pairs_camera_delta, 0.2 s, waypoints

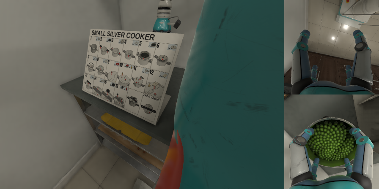R 95 -251 511, -1 79 62, -98 -12 14, 113, tips 0 -63 124, 63 0 124, 0 63 124, -63 0 124. L -342 248 -101, 0 79 61, 87 -31 40, 126, tips 0 73 123, 73 0 123, 0 -73 123, -73 0 123. Base. Head -60 38. Camera 296, 0 -79 -62

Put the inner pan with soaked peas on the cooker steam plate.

R: position x=+1 y=-1 z=-2 rotation rx=+0.1 ry=+0.0 rz=+0.0 grip=+14 thumb thumb_x=+0 thumb_y=-9 thumb_z=-3 index index_x=+19 index_y=+0 index_z=-8 middle middle_x=+0 middle_y=+16 middle_z=-6 ring ring_x=-12 ring_y=+0 ring_z=-4 | L: position x=+1 y=+0 z=-1 rotation rx=+0.1 ry=+0.0 rz=+0.1 | base forward=+33 left=+0 turn_left=+0.0 | head pan=+0.1 tilt=+0.0
